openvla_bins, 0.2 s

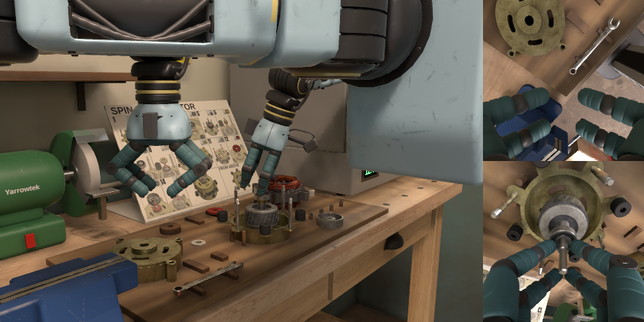R 26 46 863, -31 92 24, -22 18 -96, 14, tips 19 -15 131, 19 15 131, -19 9 130, -19 -9 130. L -112 53 602, 0 98 18, 100 2 -9, 25, tips 18 20 109, 19 -21 109, -19 -21 109, -19 20 109. Base. Camera 318, 0 -98 -18

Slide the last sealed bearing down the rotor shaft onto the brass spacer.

129 113 127 126 126 127 55 128 126 128 128 130 128 128 131 128 128 126 128 131 139 157 129 141 129 59 128 128 128 128 128 128 128 128 128 128 128 128 128 128 128
